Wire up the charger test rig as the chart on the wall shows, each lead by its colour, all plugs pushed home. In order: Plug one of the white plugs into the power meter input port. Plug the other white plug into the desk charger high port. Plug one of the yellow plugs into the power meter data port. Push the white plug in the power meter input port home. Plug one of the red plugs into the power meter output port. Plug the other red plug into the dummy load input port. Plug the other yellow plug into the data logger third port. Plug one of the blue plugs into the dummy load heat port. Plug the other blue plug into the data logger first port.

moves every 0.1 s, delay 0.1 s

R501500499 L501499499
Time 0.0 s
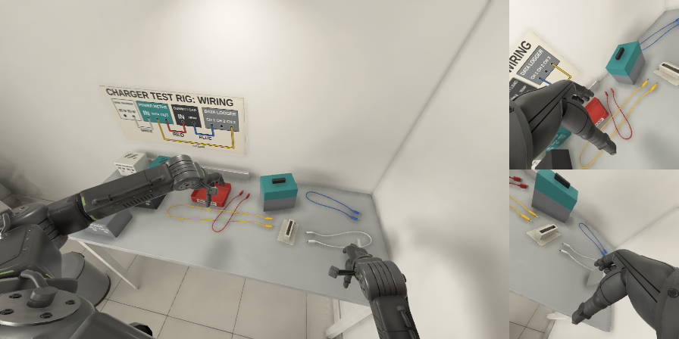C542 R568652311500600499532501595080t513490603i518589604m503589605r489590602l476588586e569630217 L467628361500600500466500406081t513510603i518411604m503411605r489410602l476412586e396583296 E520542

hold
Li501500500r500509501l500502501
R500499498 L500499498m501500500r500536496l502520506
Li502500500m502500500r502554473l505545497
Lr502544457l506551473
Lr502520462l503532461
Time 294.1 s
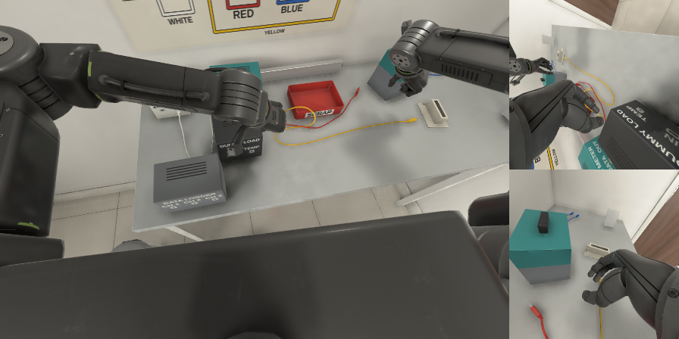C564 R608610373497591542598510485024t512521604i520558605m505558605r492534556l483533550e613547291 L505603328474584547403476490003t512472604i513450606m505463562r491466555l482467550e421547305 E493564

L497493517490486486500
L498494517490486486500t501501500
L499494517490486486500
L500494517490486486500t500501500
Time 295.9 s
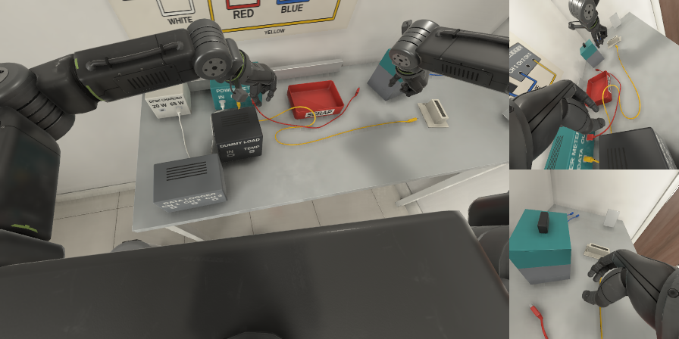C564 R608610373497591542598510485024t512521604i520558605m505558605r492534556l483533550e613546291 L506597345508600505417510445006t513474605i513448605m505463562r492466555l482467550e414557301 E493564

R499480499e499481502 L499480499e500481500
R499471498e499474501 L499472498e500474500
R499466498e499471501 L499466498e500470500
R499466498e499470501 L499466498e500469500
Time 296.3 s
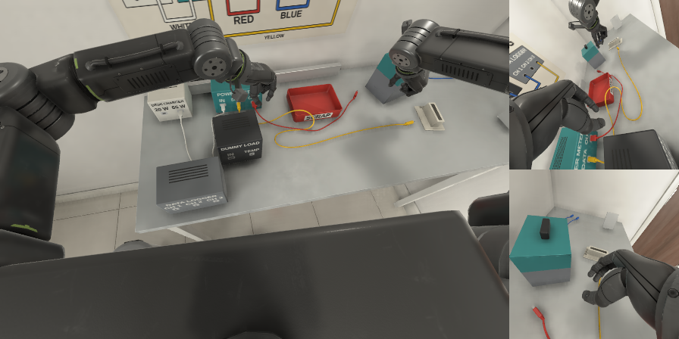C565 R608609372497591542598510485024t512521604i520558605m505558605r492534556l483533550e613547291 L506597345508600506417510445006t513474605i513448605m505463562r492466555l482467550e413557301 E493564

R499467499e499471502 L499468499e501470500
R499470499e498471502 L499471499e501472500
R499476499e498473503 L499476499e501475500
R499484499e498481503 L499485499e501484500
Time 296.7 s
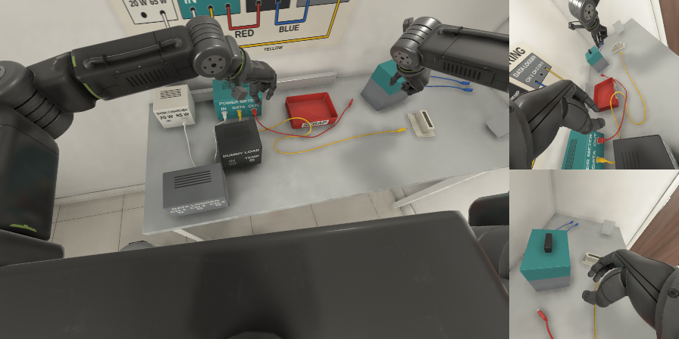C564 R608608373497591542598510485024t512521604i520558605m505558605r492534556l483533550e613546291 L506596345508600506417510445006t513474605i513448605m505463562r492466555l482467550e413556301 E493564

Le501493500
hold
L499498499
hold
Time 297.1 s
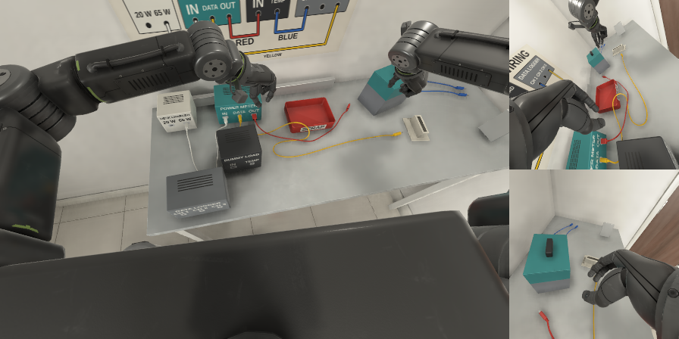C564 R608610373497591542598510485024t512521604i520558605m505558605r492534556l483533550e613547291 L506598346508600505417510445006t513474605i513448605m505463562r492466555l482467550e414558301 E493564

hold
hold
B500500502
B500501511
B501502527
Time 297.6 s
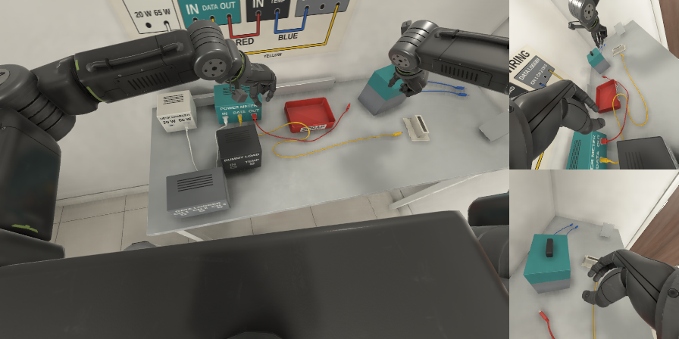C564 R608610373497591542598510485024t512521604i520558605m505558605r492534556l483533550e613547291 L506598345508600506417510445006t513474605i513448605m505463562r492466555l482467550e413557301 E493564

B501503543
B501503556
B501504565
B501505570
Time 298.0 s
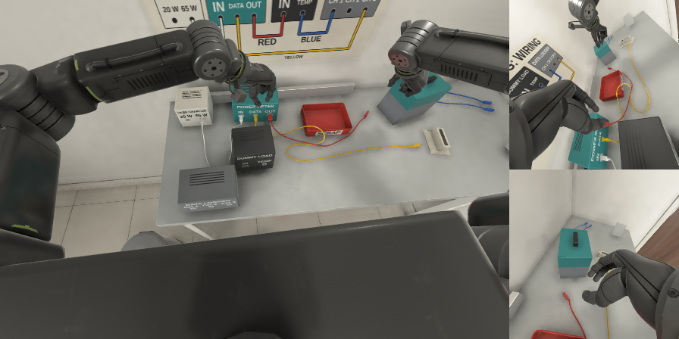C565 R608610373497591542598510485024t512521604i520558605m505558605r492534556l483533550e613547291 L505598346508600505417510445006t513474605i513448605m505463562r492466555l482467550e413557301 E493564

B501505570
B501504564
R500499498 B501503554
B500503541
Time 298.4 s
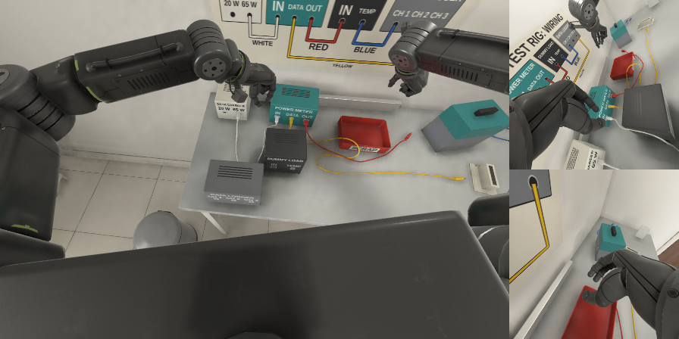C565 R608610372497591542598510485024t512521604i520558605m505558605r492534556l483533550e612547293 L506598345508599506417510445006t513474605i513448605m505463562r492466555l482467550e412557299 E493564

B500502525
hold
hold
hold
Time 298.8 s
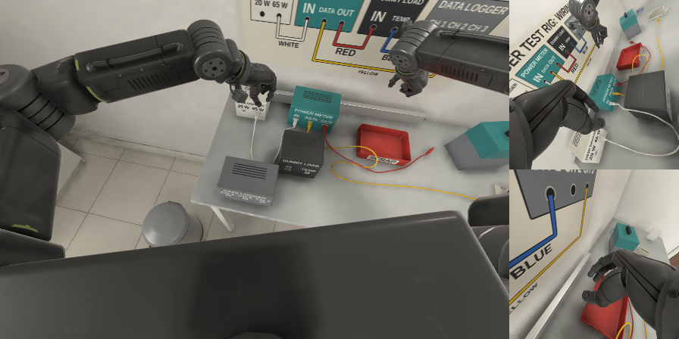C564 R608610372497591542598510485024t512521604i520558605m505558605r492534556l483533550e614547291 L506597345508599506417510445006t513474605i513448605m505463562r492466555l482467550e414557301 E493564

hold
hold
hold
E496494
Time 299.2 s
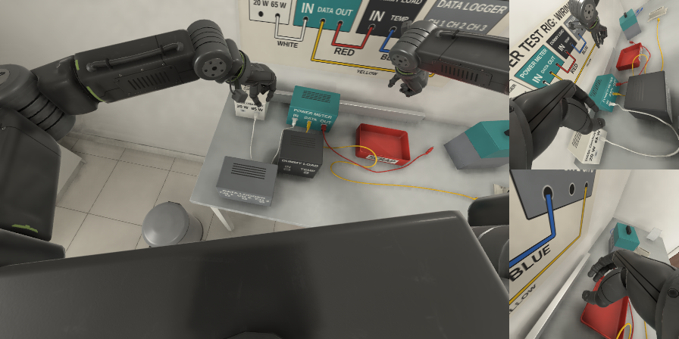C564 R608610372497591542598510485024t512521604i520558605m505558605r492534556l483533550e613547291 L506598345508600505417510445006t513474605i513448605m505463562r492466555l482467550e413557301 E493564

E480474
E459446
E443425
E442423
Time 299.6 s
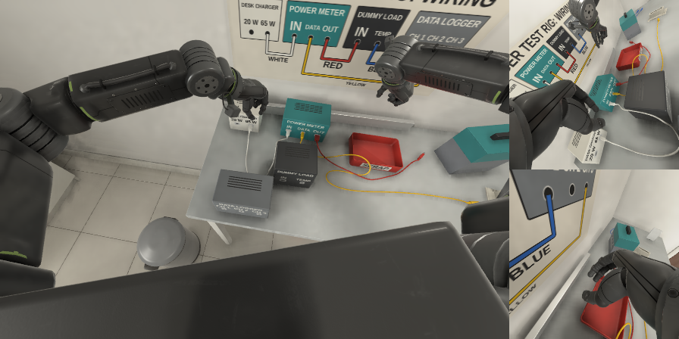C557 R594612380493591541599510495024t512521604i520558605m505558605r492534556l483533550e607549300 L495600344508600506423510437006t513474605i513448605m505463562r492466555l482467550e407559290 E488557

E457443
hold
hold
hold
